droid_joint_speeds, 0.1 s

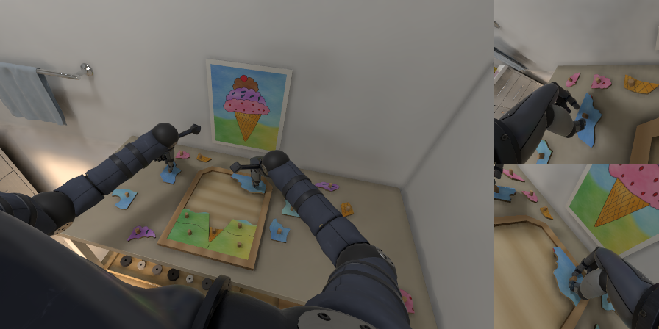R joints 43 23 -56 78 34 -52 23, 629 -75 39, 3 7 -100, 92 40 6, 1, tips 15 35 124, 16 57 126, 7 45 62, -10 43 56, -22 42 51. L joints 34 16 -33 79 -5 -91 74, 620 241 47, 0 0 -100, -64 -76 0, 11, tips 16 -28 124, 15 -66 125, 6 -43 74, -10 -40 66, -21 -39 59. Torso joints 757. Base. Camera 62 -170 656, 71 16 -68, 25 -97 4

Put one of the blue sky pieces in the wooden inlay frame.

[-0.02, -0.03, -0.01, -0.08, -0.01, 0.06, -0.02, 1.00, 0.000, 0.000, 0.000, 0.000, 0.000, 0.000, 0.000, 0.000, 0.000, 0.000, 0.000, 0.000, 0.000, 0.000, 0.000, 0.00, 0.00, 0.00, -0.01, 0.00, 0.00, 0.00, 0.89, 0.000, 0.000, 0.000, 0.000, 0.000, 0.000, 0.000, 0.000, 0.000, 0.000, 0.000, 0.000, 0.000, 0.000, 0.000, 0.000, 0.000, 0.000, 0.00]
